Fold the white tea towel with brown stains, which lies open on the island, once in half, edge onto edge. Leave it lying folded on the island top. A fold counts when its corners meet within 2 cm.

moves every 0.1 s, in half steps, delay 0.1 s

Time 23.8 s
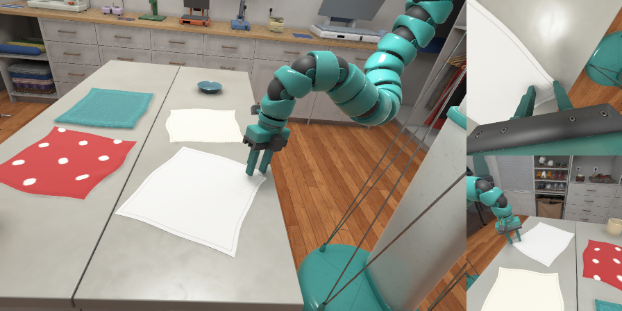C533 R525609397486599491581516556036e586559412

hold
R501500498
hold
hold
R503494500
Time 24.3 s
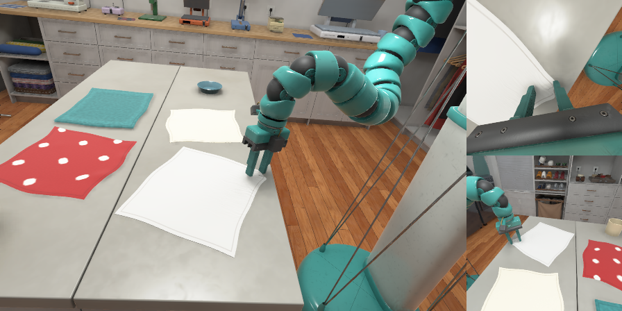C533 R525609397487599491581516556036e586559412

R504488498500500500506
R507486498
R510486497
R514490498
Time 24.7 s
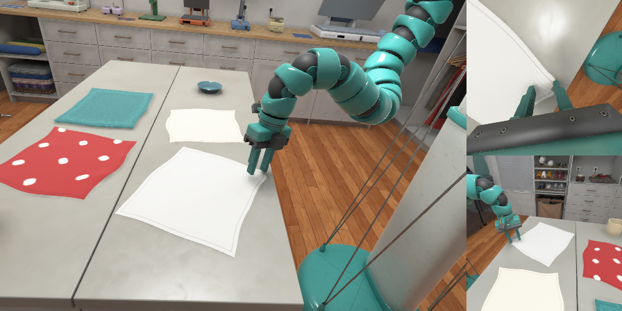C533 R526607397487599491581515556036e586558411

R518494499
R516498499
hold
hold
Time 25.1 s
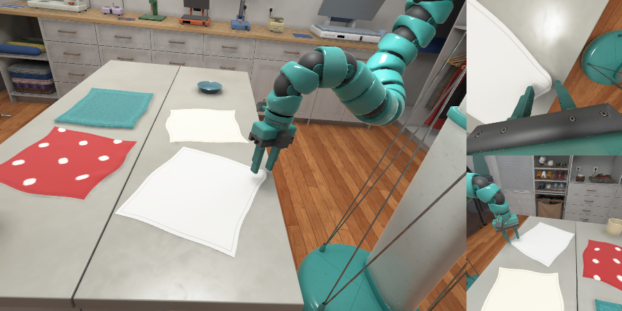C533 R529606397487599491581516556042e589557410

hold
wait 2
R499506502499500502497
R498512503498500503500
R499512504496500505500
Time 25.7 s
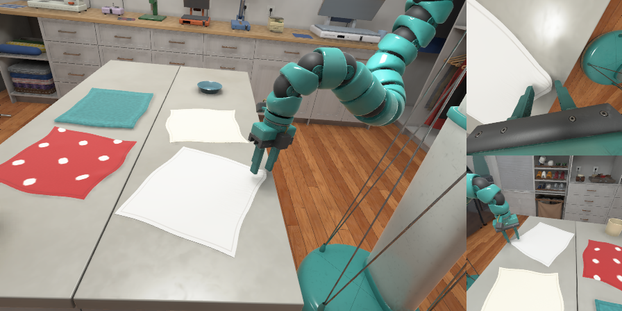C533 R528607397486599491581516556042e589558410

R499508502
R498504499498500503500
R494498495498500503491
R495496494498500503500
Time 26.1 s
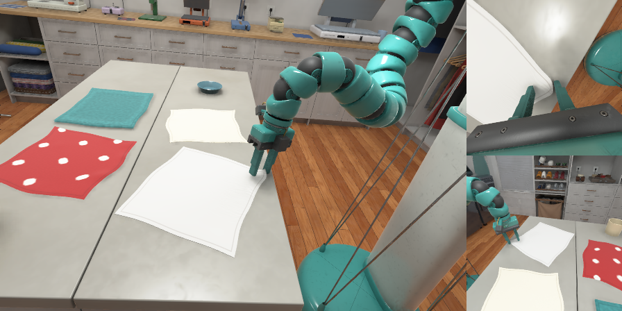C533 R528609397484598489581519556031e590560411

R492494494
R492496494500500500500
R492498494502500497500
hold
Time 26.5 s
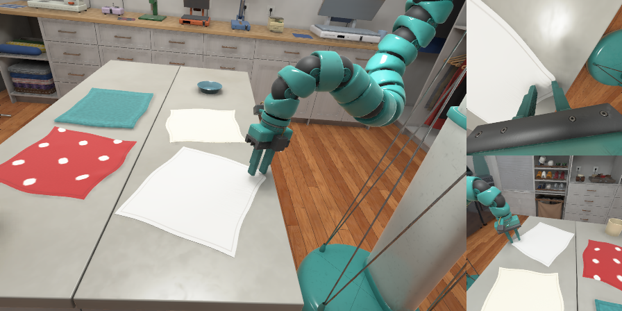C533 R526608396484598488580520556030e589559411

hold
hold
hold
R506500502501500498500
R511502505502500497497
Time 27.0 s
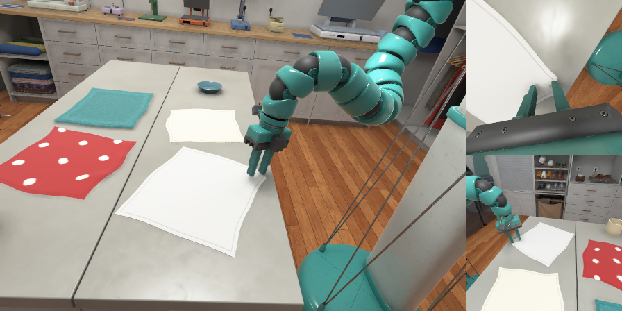C533 R525608396485598489581519556030e587559411

R512502507502500497500
R514504505502500497491
R510506503502500497500
R509504501504500495484
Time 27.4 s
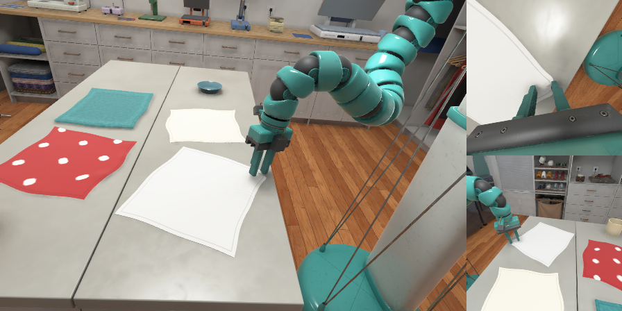C533 R527609397487599491581516556030e588559411

R508502503
R506502502501500498479
R506502502
R506502502499498502485
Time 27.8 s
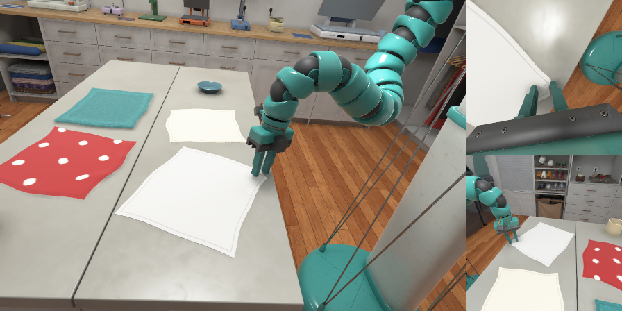C533 R529609398489599492581513556015e588559411

R506500502
R506500502500500500500e508494499
hold
hold
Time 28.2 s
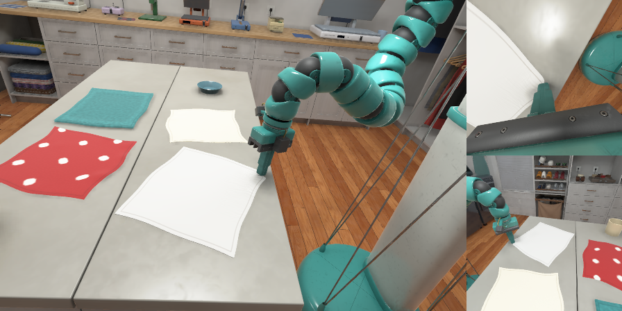C533 R529610398488599492581514557000e589559411

hold
R500494500
R500490500
R500486497
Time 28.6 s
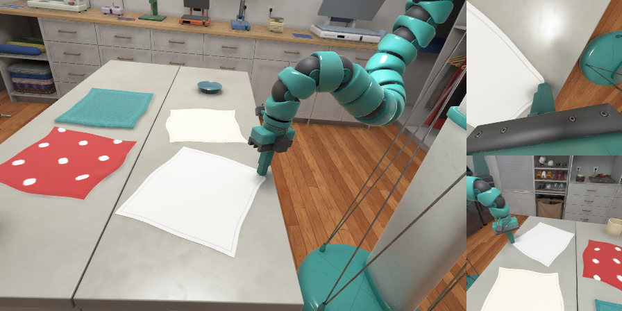C533 R529609398489599492581514557000e589559411

R500484497
R500482497
R498484499
R498490499
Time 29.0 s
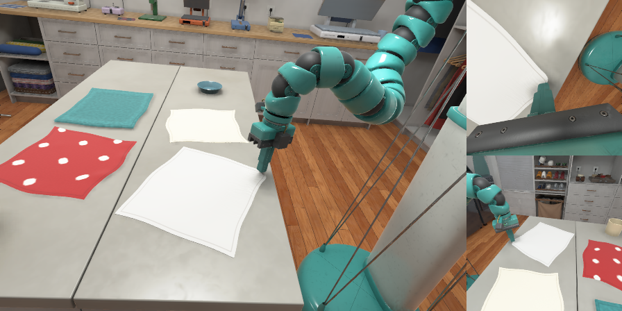C533 R529606398489599492581514557000e588557410

hold
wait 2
R501498498500500500532
hold
R503498500
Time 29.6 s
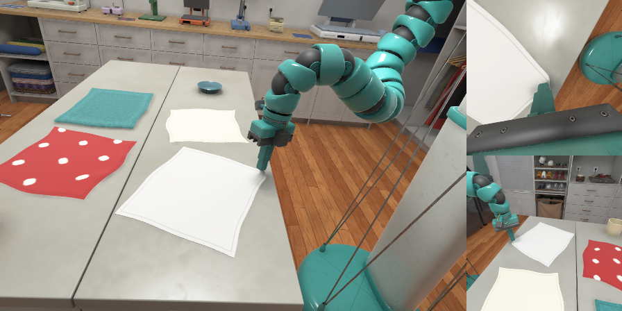C533 R529605398489599492581514557000e588555410

R503498500
hold
hold
R504502501
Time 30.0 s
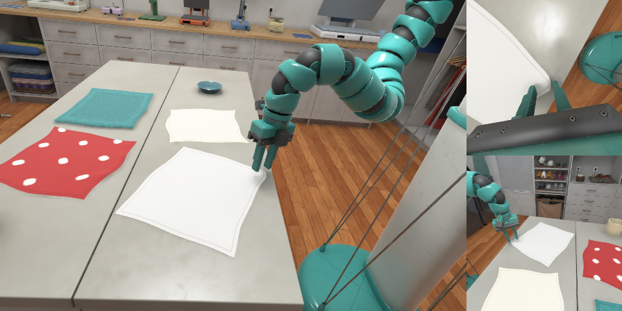C533 R529605398489599492581514557032e588555410

R506506502503500500500
R508512503504500498500
R508516503502500497500
R505514504
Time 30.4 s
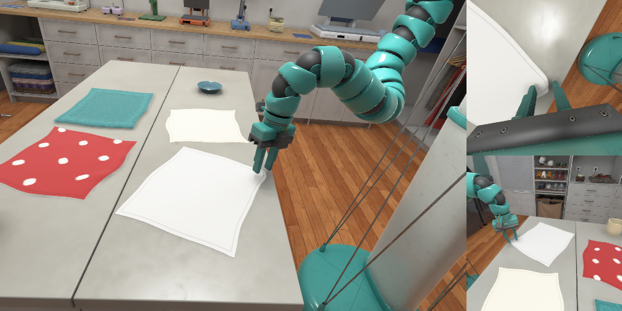C533 R530607398490599494581512557032e588556410

R502512501
Re502498504
R504502498
hold
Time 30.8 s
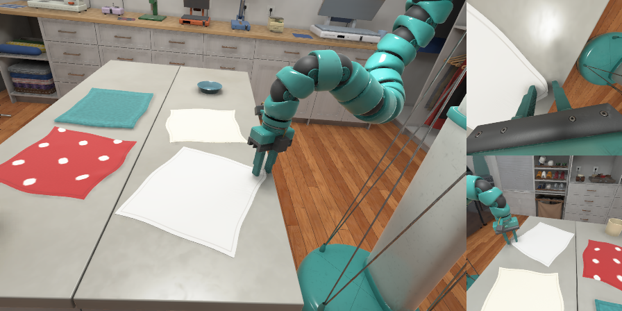C533 R530609398491599493581512557032e588557411

R503500500
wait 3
R500500500500500500495
R498500499500500500489
R497500498
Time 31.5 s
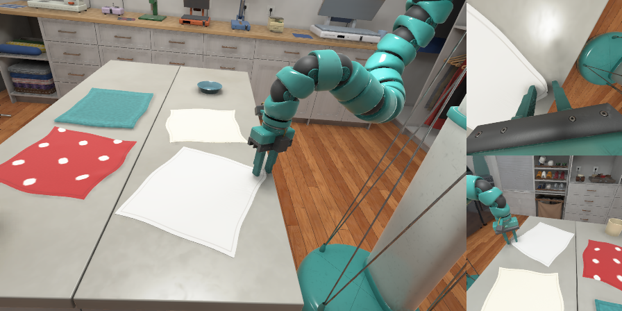C533 R530609399491599493581511557032e588557411

hold
hold
hold
R503500500500500500493
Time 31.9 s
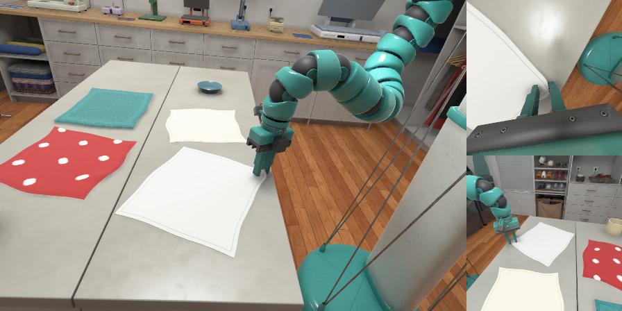C533 R529610398491599493581511557021e588557411

hold
hold
hold
R501500498500500500495
R503500500
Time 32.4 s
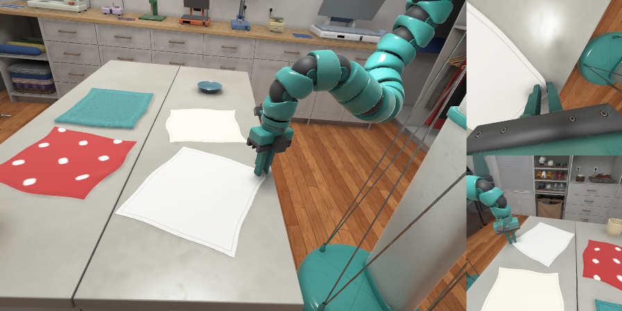C533 R529610398491599493581511557008e588557411

R503498500500500500497
hold
R503500500500500500507
R502500501
hold
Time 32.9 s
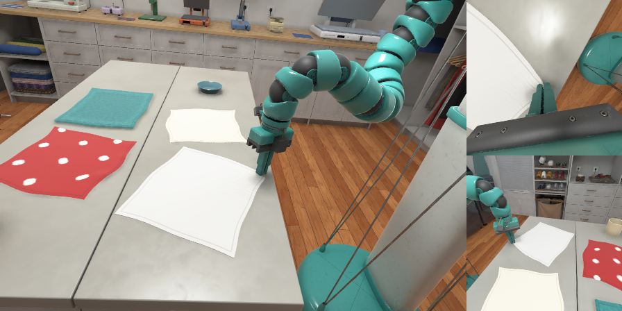C533 R529610398491599493581511557002e588557411

hold
hold
hold
hold
hold
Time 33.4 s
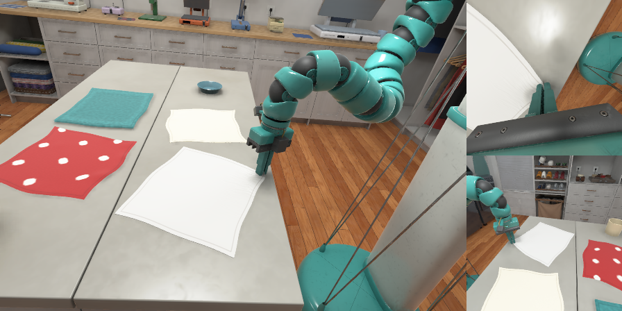C533 R529610399491599493581511557008e588557411

hold
R501498498502500501492
R503498500
hold
hold
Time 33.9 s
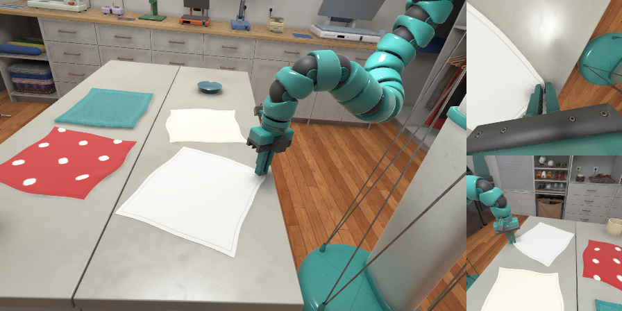C533 R529610399491599494581511557008e588557411

hold
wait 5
R503492500499500502500
R503486500498500503500
R507482500496500505500
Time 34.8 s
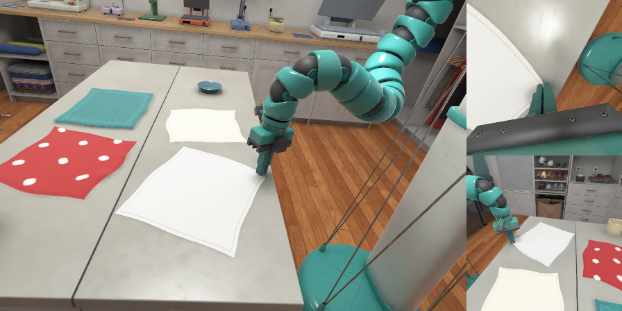C533 R529609399490599494581512557002e588557411

R509482504495500506500
R515484506495500506500
R521488508496500505500
R522492511499500504500e528506493
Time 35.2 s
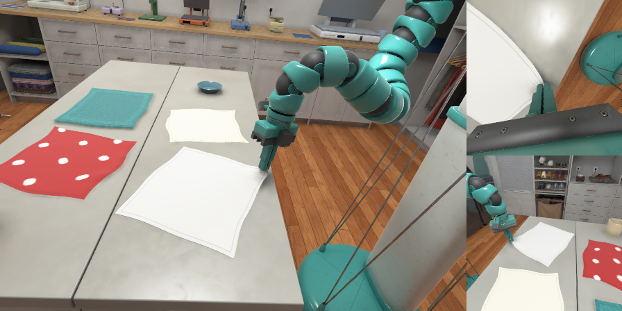C533 R531606399486599490581517557002e593556409

R520496510499500504500e525510493
R519498509498500503500
R514498508
R510500503
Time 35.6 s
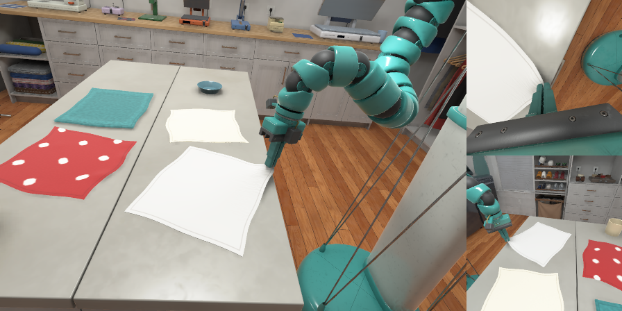C533 R535605402483598488580520556002e598557408

R504500501502500501500
hold
R503498500
hold
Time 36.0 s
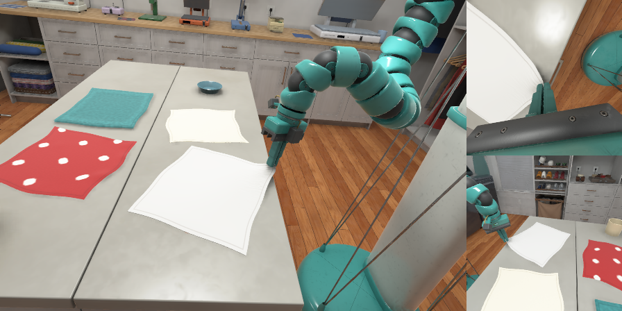C533 R536605402483598488580521556002e599557408

R501492491499496502500
R501482481500490503500
R500470470502482504500
R497462463502478507500
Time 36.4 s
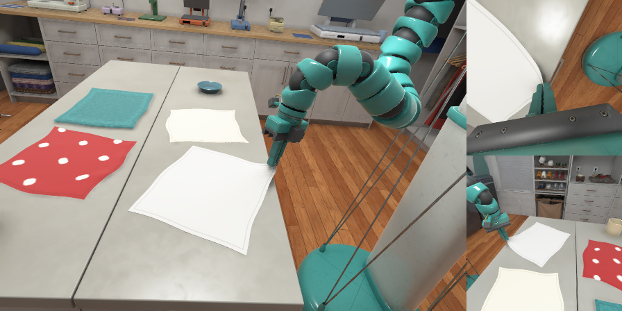C533 R536603401483598488578521559002e599556407

R494454461501474508500
R491446459501472508500
R485442457504470508500
R479442457503468510500
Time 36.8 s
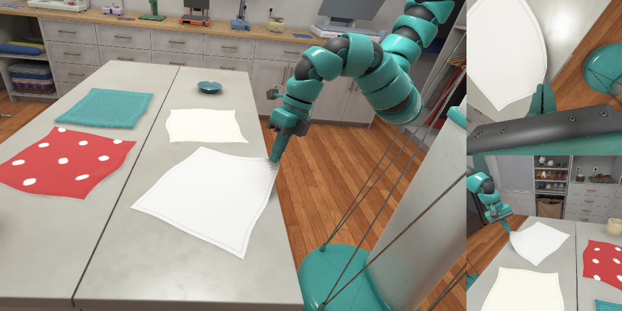C533 R535594393480597486565524572002e598551404

R476446455503468510500
R477452446503468510500
R475456440501468508500
R476462435501466508500
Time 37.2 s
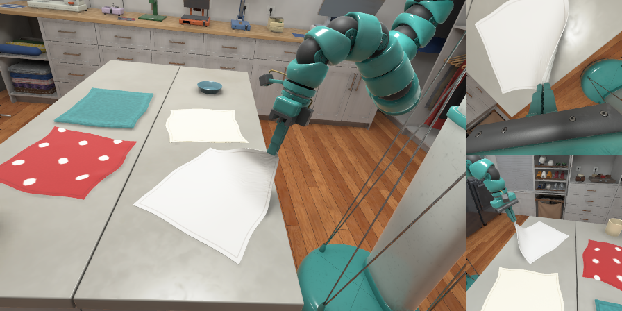C533 R530583383477596484546524586002e594542402

R477476433500466510500
R479488430500466510500e461504496
R479502427500466510500e455512494
R479516427503468510500
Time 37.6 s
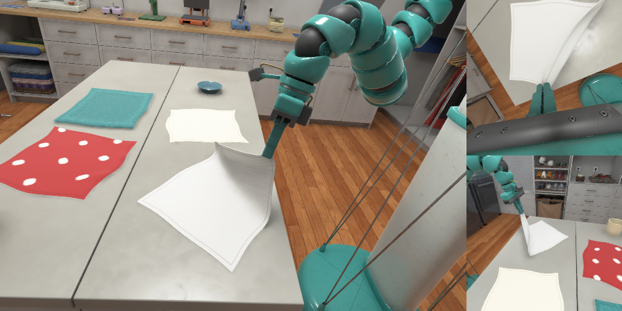C533 R525578369476595480522525594002e585539402

R479526430501468508500
R484534434500466510500
R487542443501468508500
R489544447500468510500
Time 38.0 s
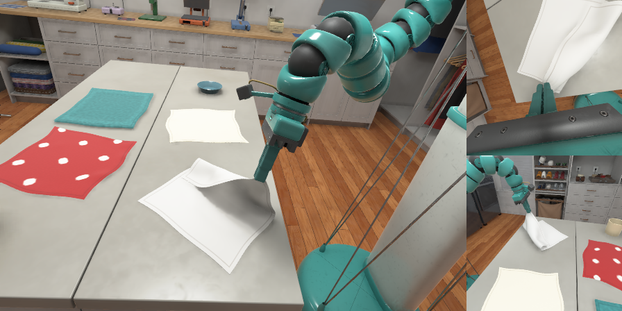C533 R520583354475594478498523597002e576540403

R493538462500476507500
R499522482
hold
hold
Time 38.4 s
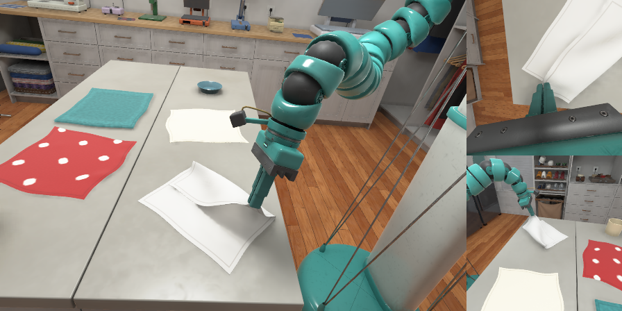C533 R518590347474593474481521596002e571542403

R503500500500498500500
hold
hold
R506484509
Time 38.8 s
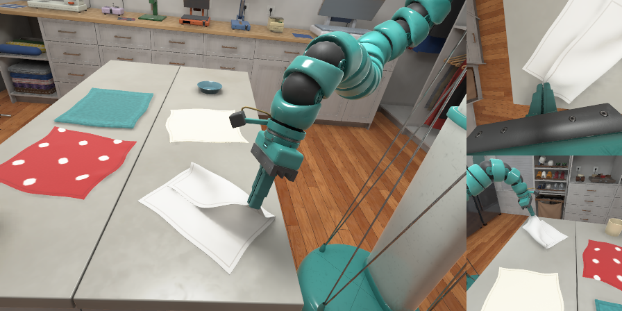C533 R518591346475593474480521596002e571542403

R508470516499502502500
R507460518497502500500
R505456514
R499460504500500500500
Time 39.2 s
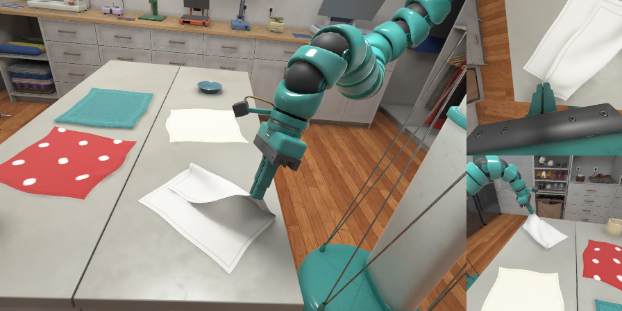C533 R519585349474593473481523595002e574541404

R493470492499502502500
R485488479496502502500
R480504470493502502500
R477516461493504502500
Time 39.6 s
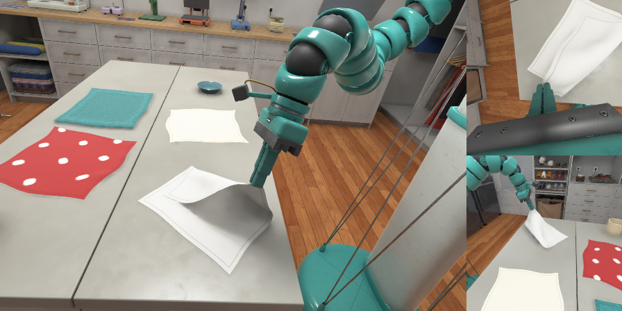C533 R517580348473592472482524595002e571537403

R478524459495504504500
R482528460493502502500
R485526469493502502500
R493516480
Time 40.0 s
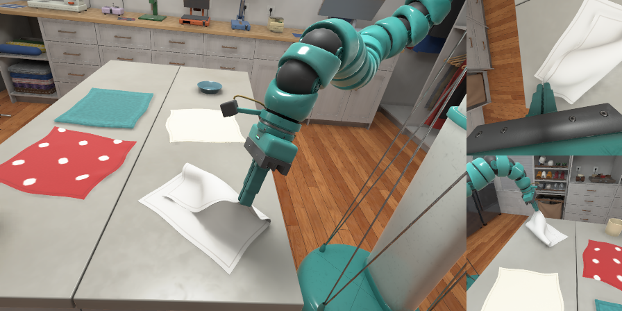C533 R512585340472591470484527595002e565536402

hold
hold
hold
R502498501499500502500
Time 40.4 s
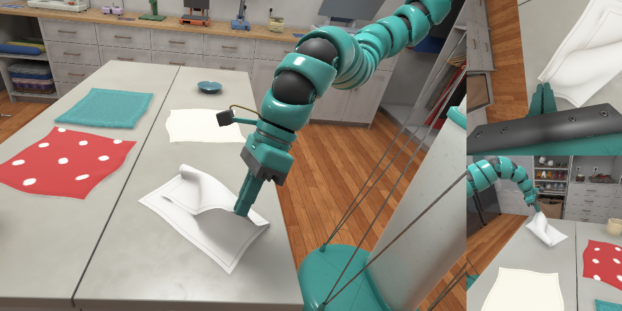C533 R511587337471590468484528595002e564537401

hold
hold
hold
R498524479497502500500
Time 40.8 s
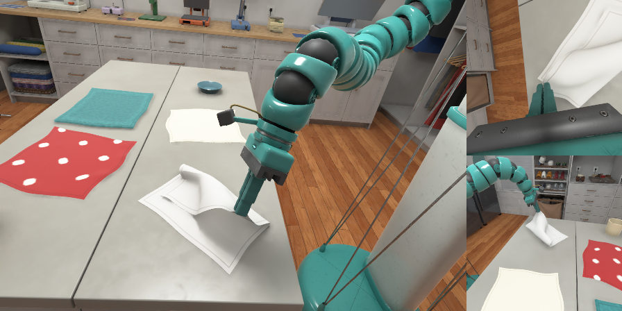C533 R511587338470590468484529594002e565537401

R494550461496504502500
R493566455493504502500
R494566461493502502500
R497560473493502502500
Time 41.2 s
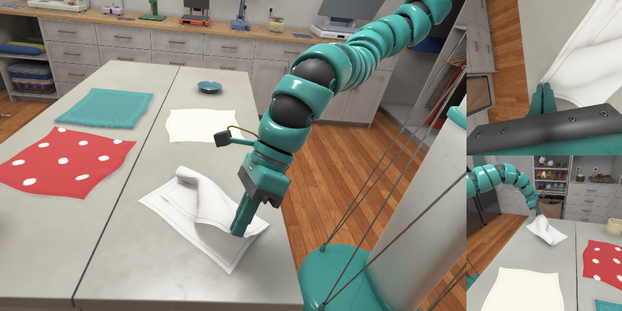C533 R510596331469589466486531594002e562538398

R501548481496502502500
R503526490
hold
hold
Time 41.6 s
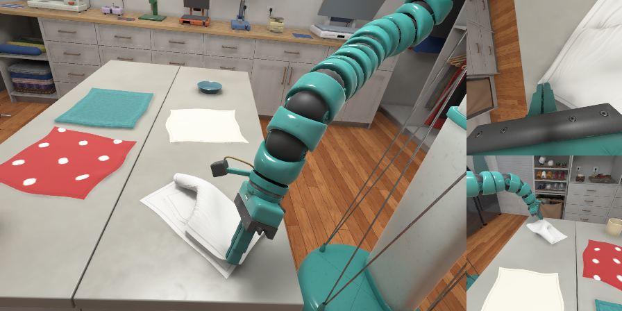C533 R509606327468588464487533593002e562539395

hold
hold
hold
R503496492499500502511
R504494488498500503524
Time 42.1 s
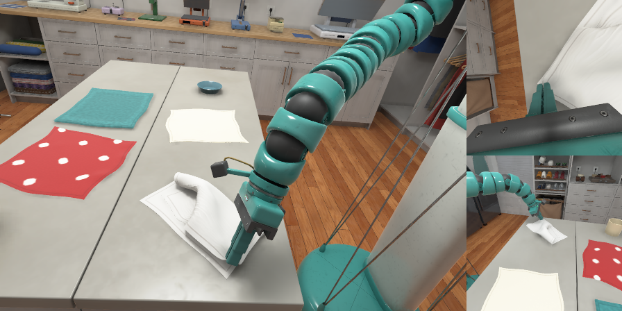C533 R509606327468588464487533593002e562539395

R503492485496500502500
R502492487495500504500
R503494492494500505500
R502498497
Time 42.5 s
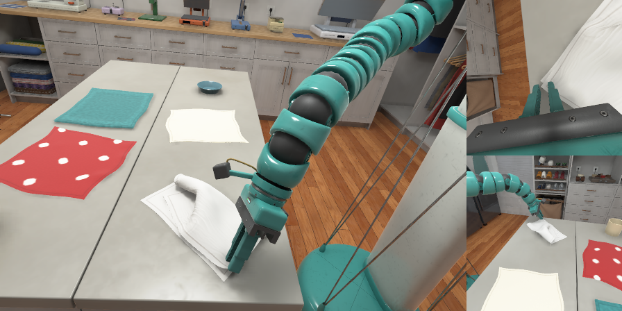C533 R510605324466586462486536592026e563539394

R499504492496500505500
R492504484495500506500
R491506479
R488502479496500502500
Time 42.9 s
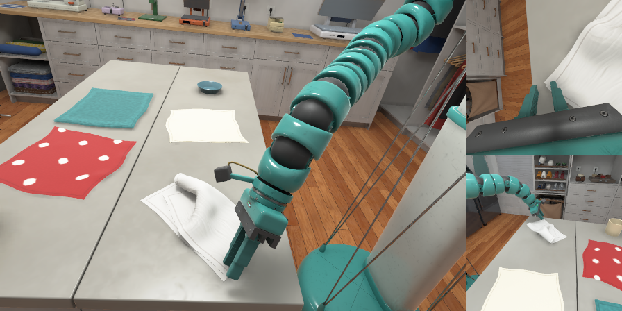C533 R509606321463583459484538591026e564541393

R492498484
R499506492
R501504498
R502504501
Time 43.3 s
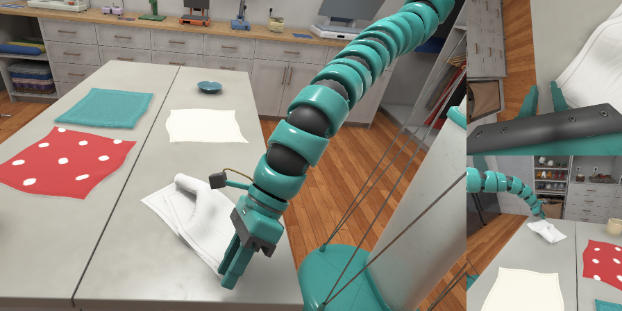C533 R506606318462582458484539591026e563537388

hold
R502500501
R502490504
R505474506
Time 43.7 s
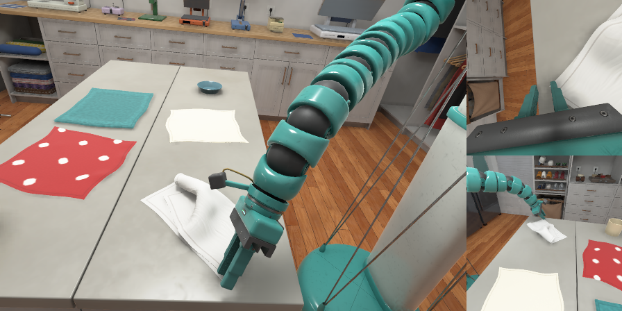C533 R506606318462583458484539591026e563537388

R511454513
R515440516500498503528e491464533
R514436515504490505500
R511436513509482509540
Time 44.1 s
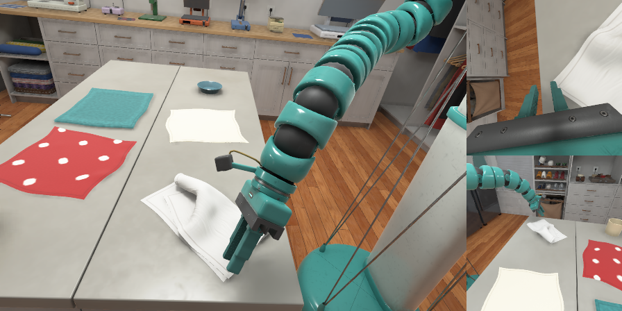C533 R509597320462582458483538591026e562533393

R514442515510478510540
R519450521512476511536
R521462523509480509500
R519480521505486506500
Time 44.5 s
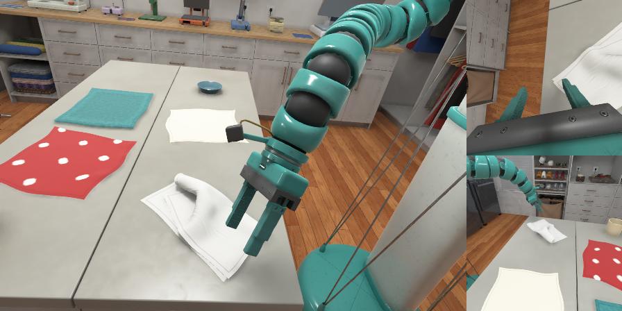C533 R511586324462582458466530589070e562522398

R513492512502492504500
hold
hold
hold
R497498508506492502500
